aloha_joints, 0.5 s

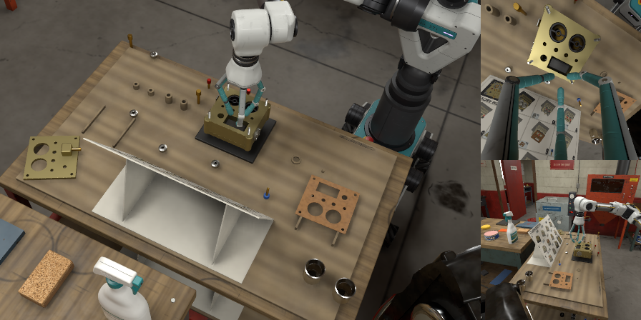R joints 141 50 -108 93 111 -98 -51, 664 -328 157, 2 0 -100, -3 100 0, 31, tips 0 -22 199, 19 11 199, -19 11 199. Torso joints 154. Base. Camera 1451 65 1250, -51 -24 -83, -51 86 7
[2.467, 0.878, -1.892, 1.627, 1.946, -1.705, -0.890, 0.18, 0.000, -0.022, 0.199, 0.019, 0.011, 0.199, -0.019, 0.011, 0.199, 0.154, 0.000, 0.000, 0.000]

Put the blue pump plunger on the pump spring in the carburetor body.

[2.348, 0.593, -1.890, 1.426, 1.965, -1.605, -0.716, 0.17, 0.000, -0.021, 0.199, 0.019, 0.011, 0.199, -0.019, 0.011, 0.199, 0.155, 0.000, 0.000, 0.000]
